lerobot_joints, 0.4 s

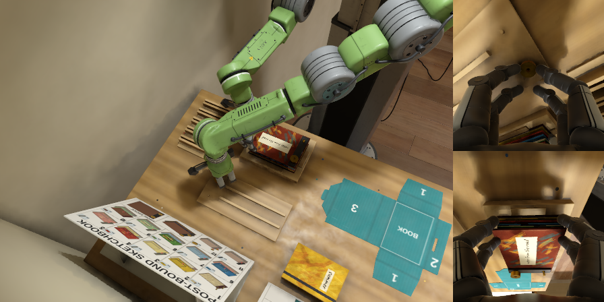R joints -6 -34 51 77 155 117 -44, 364 -105 52, -5 24 -97, -98 -22 0, 84, tips 18 -50 147, 18 50 147, -18 56 146, -18 -54 146. L joints -34 43 6 24 155 87 -104, 534 -107 17, 0 0 -100, -38 -92 0, 20, tips 18 17 147, 18 -19 147, -18 -15 146, -18 15 146. Torso joints 842. Base. Camera 779 252 1014, -28 -36 -89, -66 75 -9
{"right_j1.pos": -6.5, "right_j2.pos": -33.7, "right_j3.pos": 51.0, "right_j4.pos": 76.7, "right_j5.pos": 154.8, "right_j6.pos": 117.2, "right_j7.pos": -44.4, "right_grip.pos": 67, "right_thumb_x.pos": 18.4, "right_thumb_y.pos": -50.3, "right_thumb_z.pos": 146.5, "right_index_x.pos": 18.4, "right_index_y.pos": 50.1, "right_index_z.pos": 146.9, "right_middle_x.pos": -18.4, "right_middle_y.pos": 55.6, "right_middle_z.pos": 145.8, "right_ring_x.pos": -18.4, "right_ring_y.pos": -54.2, "right_ring_z.pos": 146.2, "left_j1.pos": -33.8, "left_j2.pos": 42.8, "left_j3.pos": 5.8, "left_j4.pos": 24.5, "left_j5.pos": 154.8, "left_j6.pos": 86.7, "left_j7.pos": -104.0, "left_grip.pos": 16, "left_thumb_x.pos": 18.2, "left_thumb_y.pos": 17.4, "left_thumb_z.pos": 146.5, "left_index_x.pos": 18.4, "left_index_y.pos": -18.7, "left_index_z.pos": 146.5, "left_middle_x.pos": -18.4, "left_middle_y.pos": -15.1, "left_middle_z.pos": 146.5, "left_ring_x.pos": -18.4, "left_ring_y.pos": 15.4, "left_ring_z.pos": 146.5, "t1.pos": 842.3, "forward.pos": 0.0, "left.pos": 0.0, "turn_left.pos": 0.0}

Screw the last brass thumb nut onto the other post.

{"right_j1.pos": -6.7, "right_j2.pos": -33.2, "right_j3.pos": 50.5, "right_j4.pos": 76.3, "right_j5.pos": 155.0, "right_j6.pos": 116.5, "right_j7.pos": -43.8, "right_grip.pos": 67, "right_thumb_x.pos": 18.4, "right_thumb_y.pos": -50.1, "right_thumb_z.pos": 146.8, "right_index_x.pos": 18.4, "right_index_y.pos": 50.4, "right_index_z.pos": 146.9, "right_middle_x.pos": -18.4, "right_middle_y.pos": 50.2, "right_middle_z.pos": 146.9, "right_ring_x.pos": -18.4, "right_ring_y.pos": -49.6, "right_ring_z.pos": 146.3, "left_j1.pos": -33.7, "left_j2.pos": 43.6, "left_j3.pos": 4.9, "left_j4.pos": 23.8, "left_j5.pos": 155.0, "left_j6.pos": 86.1, "left_j7.pos": -103.8, "left_grip.pos": 2, "left_thumb_x.pos": 18.1, "left_thumb_y.pos": 10.4, "left_thumb_z.pos": 147.0, "left_index_x.pos": 18.4, "left_index_y.pos": -12.3, "left_index_z.pos": 146.9, "left_middle_x.pos": -18.4, "left_middle_y.pos": -7.2, "left_middle_z.pos": 146.5, "left_ring_x.pos": -18.4, "left_ring_y.pos": 7.5, "left_ring_z.pos": 146.5, "t1.pos": 841.7, "forward.pos": 0.0, "left.pos": 0.0, "turn_left.pos": 0.0}
